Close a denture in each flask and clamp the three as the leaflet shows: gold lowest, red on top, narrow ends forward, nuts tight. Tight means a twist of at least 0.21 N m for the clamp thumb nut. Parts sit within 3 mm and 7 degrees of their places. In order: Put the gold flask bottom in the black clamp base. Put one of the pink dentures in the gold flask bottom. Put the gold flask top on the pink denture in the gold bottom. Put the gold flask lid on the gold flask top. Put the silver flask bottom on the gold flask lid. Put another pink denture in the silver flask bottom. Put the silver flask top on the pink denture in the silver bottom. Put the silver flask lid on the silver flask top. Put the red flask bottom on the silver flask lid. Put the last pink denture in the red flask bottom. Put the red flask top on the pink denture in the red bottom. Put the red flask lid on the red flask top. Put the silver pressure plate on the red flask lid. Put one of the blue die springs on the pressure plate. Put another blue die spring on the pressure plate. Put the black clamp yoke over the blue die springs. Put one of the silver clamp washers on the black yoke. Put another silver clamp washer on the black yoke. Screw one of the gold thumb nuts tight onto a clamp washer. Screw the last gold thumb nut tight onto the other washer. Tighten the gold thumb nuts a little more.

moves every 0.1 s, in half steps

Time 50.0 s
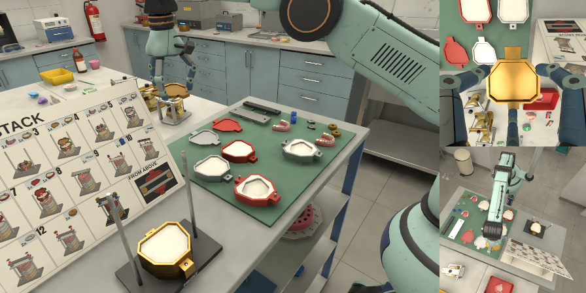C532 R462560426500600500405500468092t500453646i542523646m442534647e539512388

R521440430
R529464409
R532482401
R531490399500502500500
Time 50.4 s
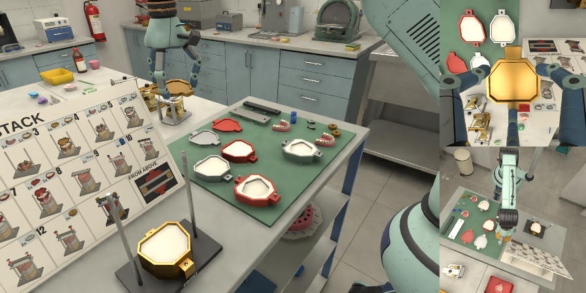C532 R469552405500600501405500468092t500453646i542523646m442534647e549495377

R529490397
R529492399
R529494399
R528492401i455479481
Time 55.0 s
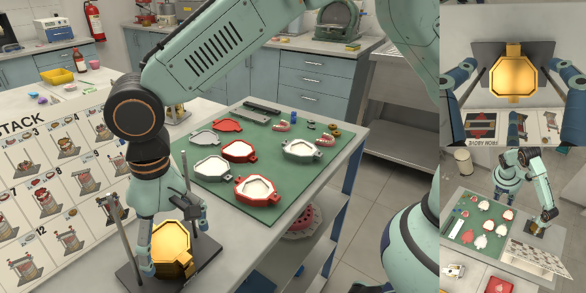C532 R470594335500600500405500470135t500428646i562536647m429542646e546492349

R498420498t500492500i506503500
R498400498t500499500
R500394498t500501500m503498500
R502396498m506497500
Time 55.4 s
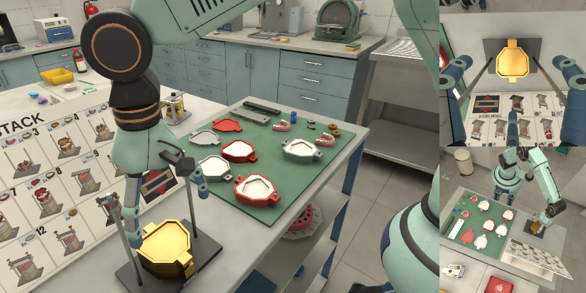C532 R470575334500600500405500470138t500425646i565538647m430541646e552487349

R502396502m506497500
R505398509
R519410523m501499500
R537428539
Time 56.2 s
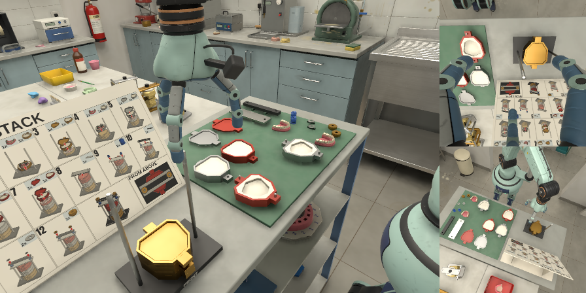C532 R488551353499600500405499470133t500426646i564538647m435537646e572475356

R566538571
R567540575
R569540575
R567538575
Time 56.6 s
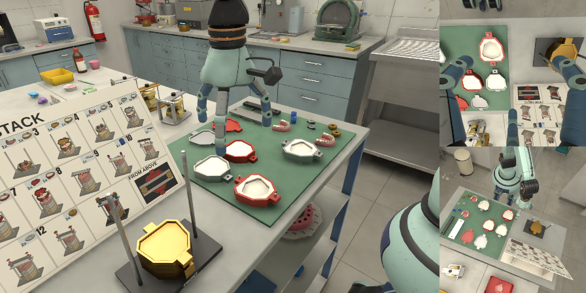C532 R502560369499600499405499470133t500426646i564538647m435537646e584471360

R568540573
R568542571502498498500
R568542569
R568542569
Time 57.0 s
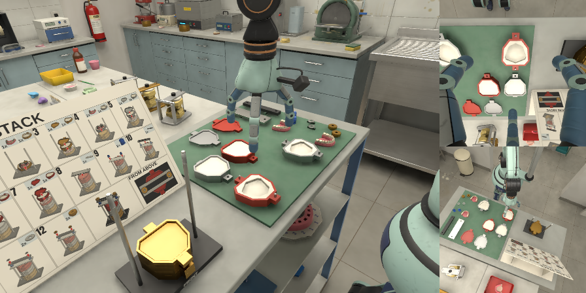C532 R515568382500600500405500469133t500426646i564538647m435537646e592469362

R568540571
R568538571
R570538573
R568540571
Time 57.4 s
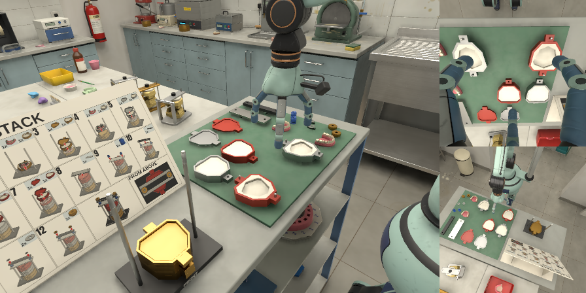C532 R531577398500600500405499469133t500426646i564538647m435537646e595468363

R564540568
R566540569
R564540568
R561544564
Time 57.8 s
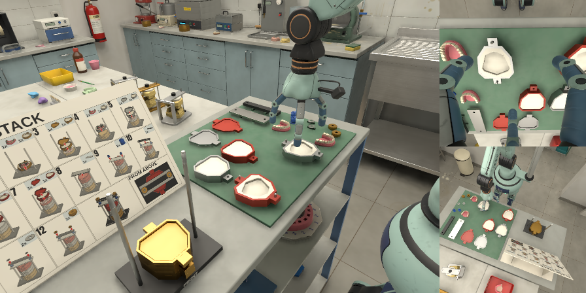C532 R547587415499600500405499469133t500426646i564538647m435537646e594469366

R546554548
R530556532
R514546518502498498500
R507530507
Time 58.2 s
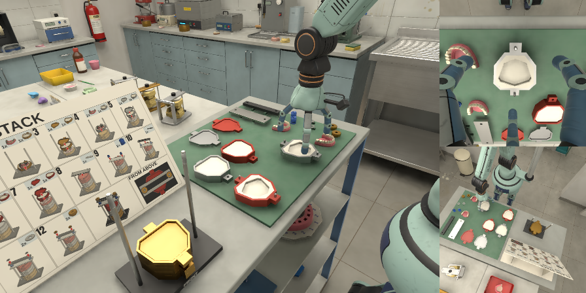C532 R553597421500600500405500468133t500426646i564538647m435537646e590471374

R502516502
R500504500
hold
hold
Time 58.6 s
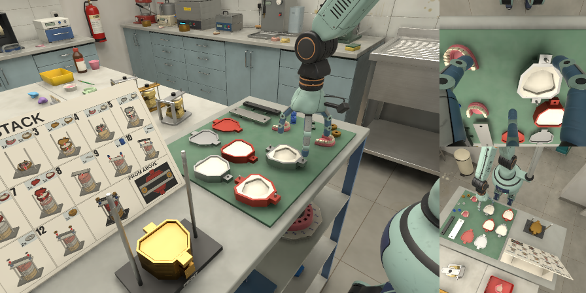C532 R553599421500600500405500468133t500426646i564538647m435537646e589472375

hold
hold
R487500494
R473500487500502500500
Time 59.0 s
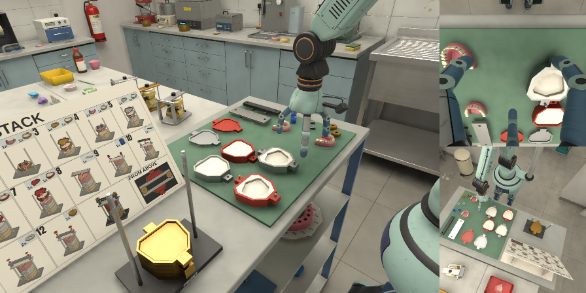C532 R551599420500600500405500468133t500426646i564538647m435537646e589472375

R457500476
R445500469500502500500
R438504466
R440506466498504502500
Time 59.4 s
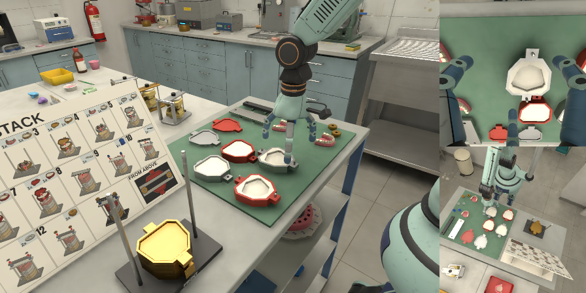C532 R540599414501600501405501470133t500426646i564538647m435537646e585473374

R455504474
R474502485
R489502495
R496500498500500500500
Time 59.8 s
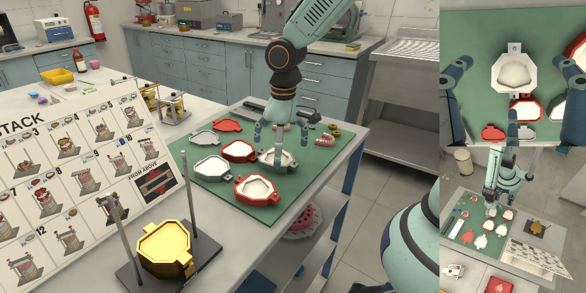C532 R534600411500600500404500471133t500426646i564538647m435537646e581474375

hold
R500500500
R500500502500502500500
R500500502500514500500
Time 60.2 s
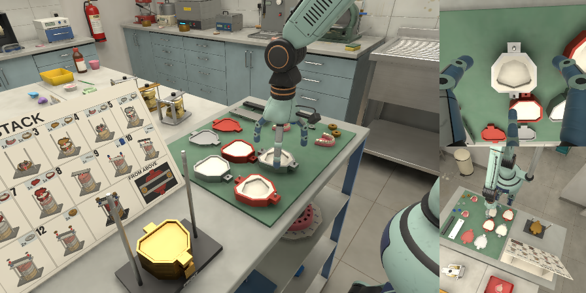C532 R533600411501600500404501473133t500426646i564538647m435537646e581474375

R500500500500528500500
R500500500500534500500
R498498502500534500500
R498498502500534500500
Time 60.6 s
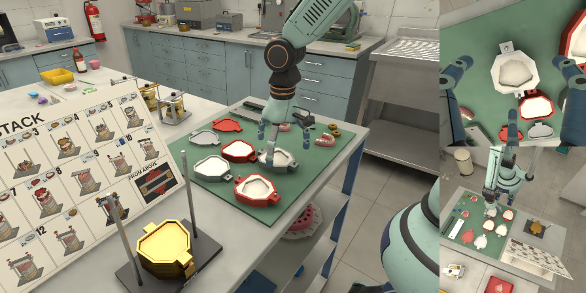C532 R533599411501600500400501498133t500426646i564538647m435537646e581474375

R498500500500536500500
R498500500500534502500
R498498502500532502500
R498498502500532500500
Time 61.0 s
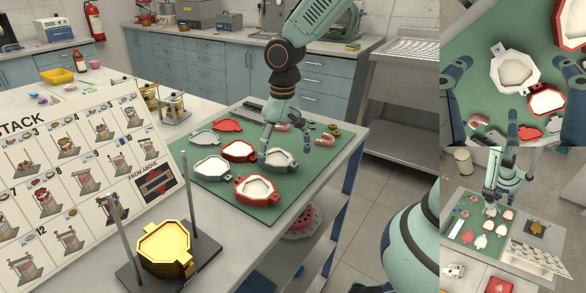C532 R533599411500600500403500524133t500426646i564538647m435537646e581474375

R498500502500534500500
R498502500500534500500
R498502500500534500500
R498502502500534500500
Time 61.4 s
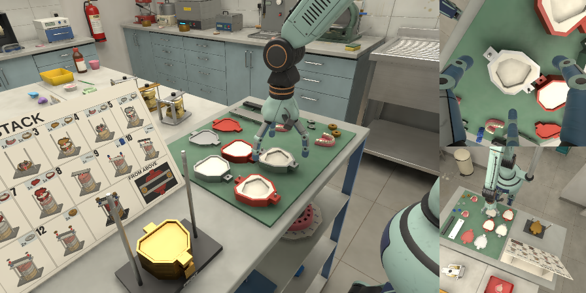C532 R532599411500600500411500545133t500426646i564538647m435537646e581474375

R498502502500534500500
R500500500500534500500
R500500500500530500500
R500500500500520500500
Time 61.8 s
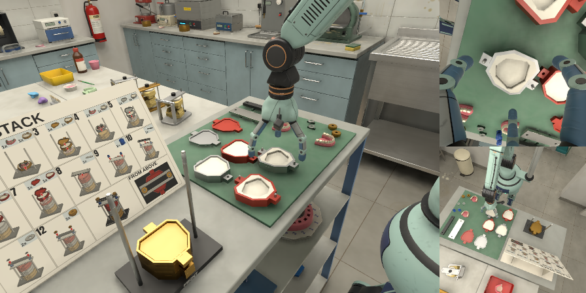C532 R532600411500600500426500567133t500426646i564538647m435537646e581474375

hold
hold
R500514498t500495500i504502500m496502500
R500530496
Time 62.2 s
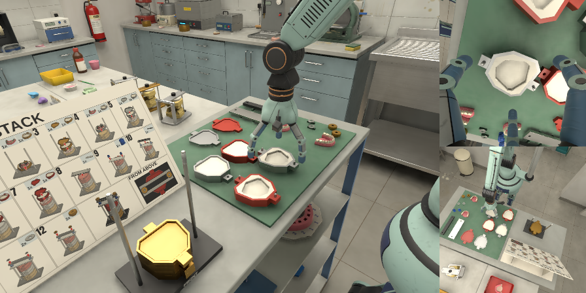C532 R532602411500600500427500568138t500423646i566539647m433538646e580475375

R500536498
R500530502
R500524502
R500518500
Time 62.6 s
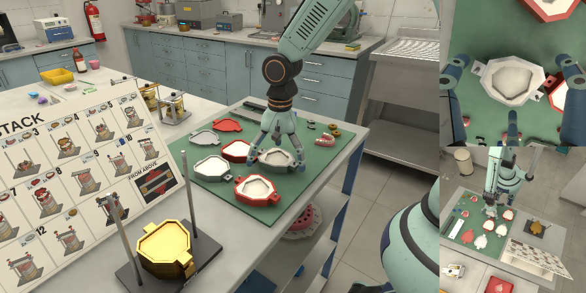C532 R532607411500600500427500568142t500421646i568540647m431539646e576477378

R500510500
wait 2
Rt500507500i496497500m506497500
Rt500513500i490494500m511494500
Rt500512500m511494500
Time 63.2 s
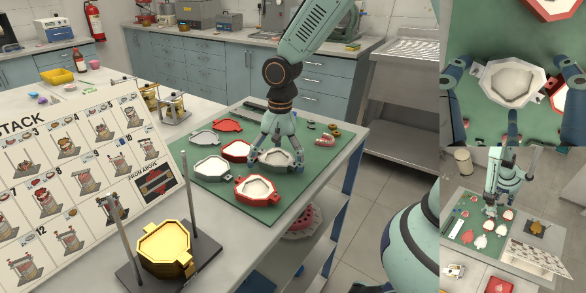C532 R532609411500600500427500568130t500427647i564537647m437536647e575478379

Ri491495499m510494500
Rt500493500i491495499m510494500
Ri491495500m510494500
Ri490494500m510494500
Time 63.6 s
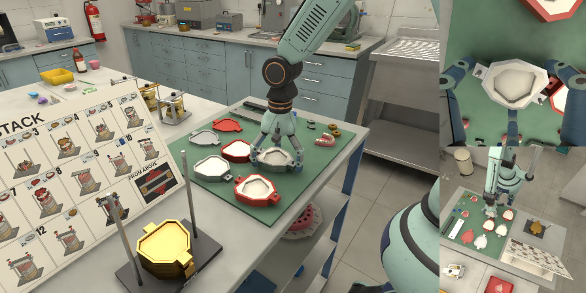C532 R532609411500600500427500568114t500429647i554531646m447530647e575478379

Rt500505500i496498500m504498500
Rt500519502i482490500m517491500
Rt500533501i466481494m533482494
Rt500541498i454473486m546474486
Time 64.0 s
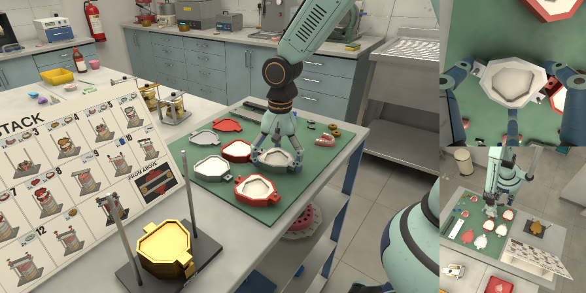C532 R532609411500600500427500568107t500430647i550529647m451528647e575478379

hold
Ri455473486
Rt500538498m544473486
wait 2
R498492500
R498480500
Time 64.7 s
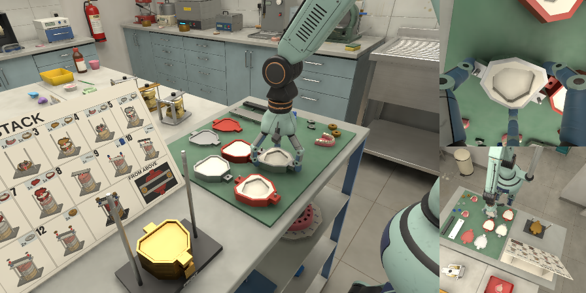C532 R532608411500600500427500568106t500432647i549530647m451529647e576477379

R499464496
R495452491
R482440480
R470432466
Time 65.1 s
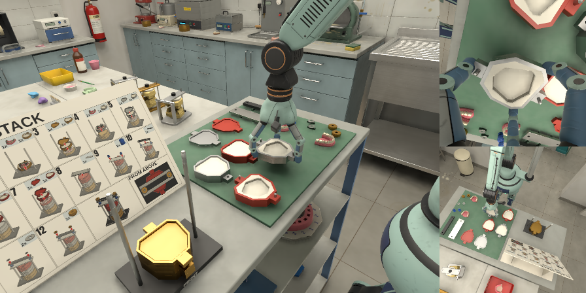C532 R530598409500600500427500568106t500432647i549530647m451529647e581474374

R458428450
R451430441
R447432441
R443430440500498500500
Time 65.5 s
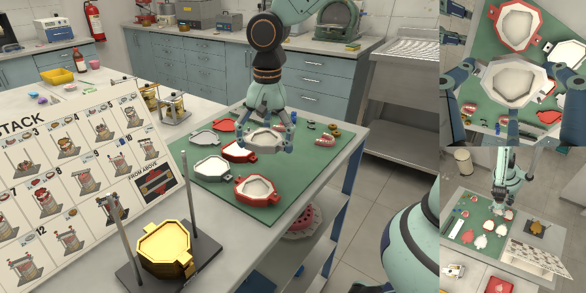C532 R520583397500600500427500568106t500432647i549530647m452529647e585471367

R445430439
R449432439
R451432439
R449432439
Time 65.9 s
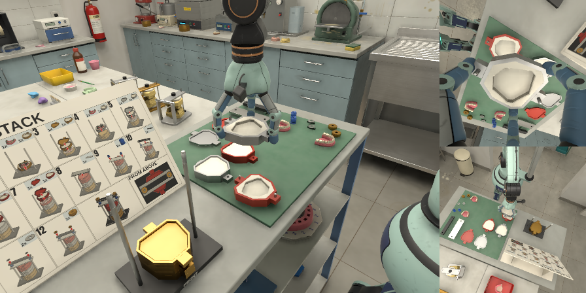C532 R509568384500600501426500568106t500432647i549530647m452529647e586470363

R449432437
R449432437
R447432437
R446436435
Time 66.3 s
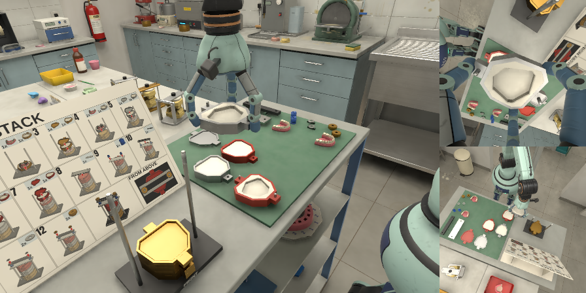C532 R498553370500600501426500568106t500432647i549530647m452529647e582471361

R442454430
R439470424
R433486421
R431494419498498502500
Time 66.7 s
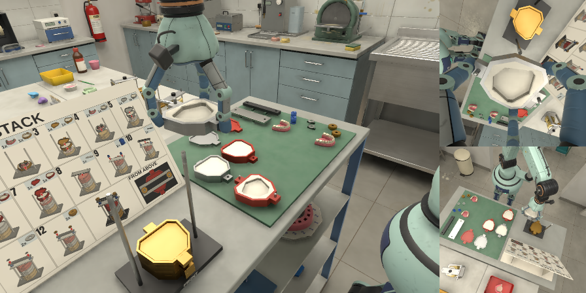C532 R484545354500600501427500568106t500432647i549530646m452529647e570475357

R433502421
R439510426
R453542442
R468576462
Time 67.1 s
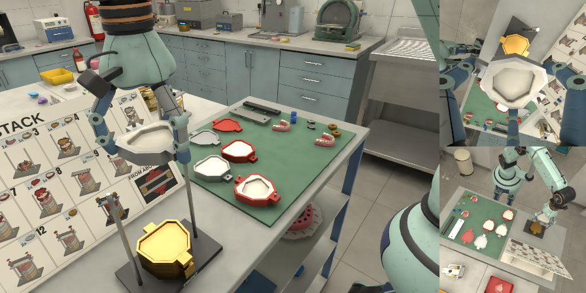C532 R471549338500600500426500567106t500432647i549530646m452529647e557483351

R486596484
R496602498
R501606504
R501602506
